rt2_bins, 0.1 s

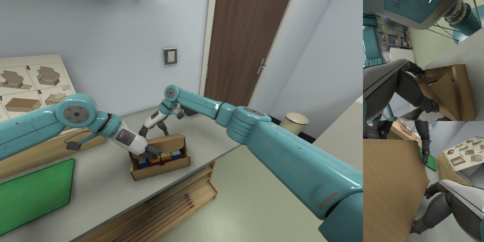R 568 -11 932, -10 0 -99, 3 100 0, 85, tips 14 -3 124, 20 97 125, 4 97 125. L 464 30 1001, 48 -22 -85, 66 73 19, 85, tips 15 3 124, 21 -97 125, 4 -96 125. Base. Head -15 38. Camera 163 -23 1344, 76 -21 -62, -26 -96 0

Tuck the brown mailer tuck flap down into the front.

0 128 128 128 128 128 128 28 128 128 128 128 128 128 128 128 128 128 128 127 129 128 128 39 128 128 128 128 128 128 128 128 128 128 128 128 128 128
